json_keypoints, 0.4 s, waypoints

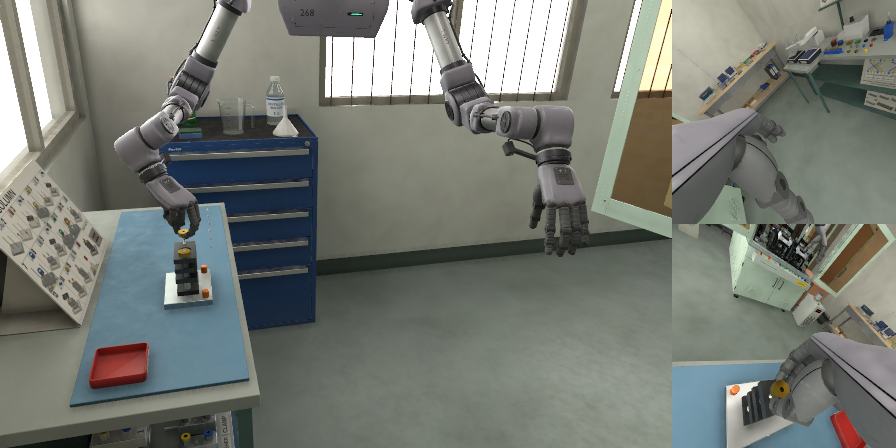R 375 -345 157, 0 0 -100, 44 90 0, 20, tips 15 28 124, 22 63 125, 5 62 125, -12 43 56, -28 41 50. L 593 425 269, 0 0 -100, -100 0 0, 96, tips 15 12 123, 26 -105 124, 5 -106 125, -16 -106 122, -40 -102 103. Base. Camera 1528 0 703, -91 2 -41, 0 100 3
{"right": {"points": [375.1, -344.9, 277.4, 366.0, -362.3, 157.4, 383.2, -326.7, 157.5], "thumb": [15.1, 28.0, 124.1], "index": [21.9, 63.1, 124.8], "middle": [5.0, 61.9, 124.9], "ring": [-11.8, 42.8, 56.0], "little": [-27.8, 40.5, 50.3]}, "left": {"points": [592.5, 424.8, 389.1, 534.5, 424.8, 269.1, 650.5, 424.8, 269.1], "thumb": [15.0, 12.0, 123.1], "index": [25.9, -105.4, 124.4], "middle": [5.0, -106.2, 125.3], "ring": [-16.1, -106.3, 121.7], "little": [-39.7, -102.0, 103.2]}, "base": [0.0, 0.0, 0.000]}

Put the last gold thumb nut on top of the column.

{"right": {"points": [374.8, -345.1, 267.9, 369.0, -355.7, 147.9, 379.7, -333.7, 147.9], "thumb": [16.0, 38.8, 121.2], "index": [21.9, 58.2, 123.0], "middle": [5.0, 55.2, 122.1], "ring": [-11.7, 42.9, 56.0], "little": [-27.6, 40.6, 50.3]}, "left": {"points": [592.5, 424.7, 389.0, 534.5, 424.7, 269.0, 650.5, 424.7, 269.0]}, "base": [0.2, 0.0, 0.000]}
